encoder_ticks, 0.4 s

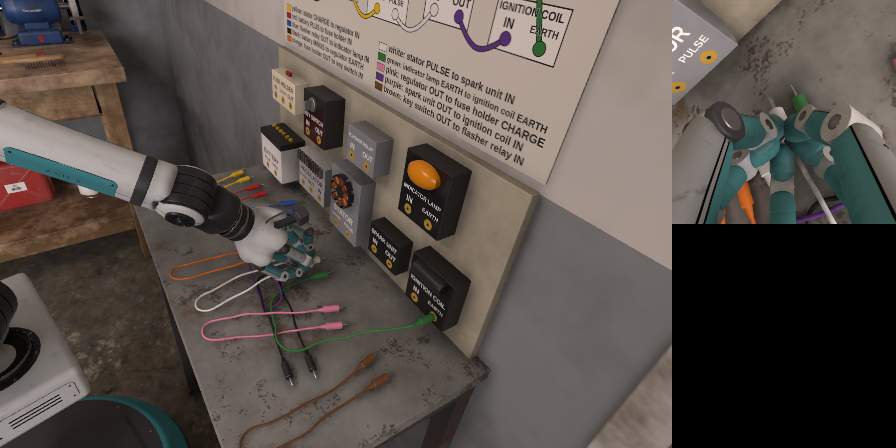R joints 34 -8 126 33 20 138, 532 -260 47, 68 -23 -70, -66 23 -71, 10, tips 0 -12 145, 11 -4 144, 9 10 145, -9 10 145, -11 -4 144. Torso joints 358. Base. Camera 145 -693 553, 59 55 -59, 71 -70 5
2434,1955,3485,2421,2280,3621,10,0,-12,145,11,-4,144,9,10,145,-9,10,145,-11,-4,144,358,0,0,2048

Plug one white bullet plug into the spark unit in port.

2475,1989,3445,2544,2299,3468,0,0,-11,144,8,-3,142,5,7,142,-5,7,143,-8,-3,143,358,0,0,2048
